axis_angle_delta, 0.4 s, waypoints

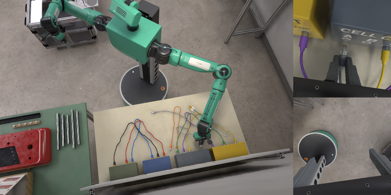R 347 -433 375, 0 0 -100, 0 -100 0, 110. L 385 777 69, 32 29 -90, 67 -74 0, 14. Base. Camera 729 568 1546, -28 -21 -94, -53 84 -3

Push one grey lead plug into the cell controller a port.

right position: 0.0 0.0 0.0; rotation: 0.45 -0.89 -0.01 0.1
left position: 0.8 0.5 -0.3; rotation: 0.49 -0.42 0.76 1.0; gripper: 0.0
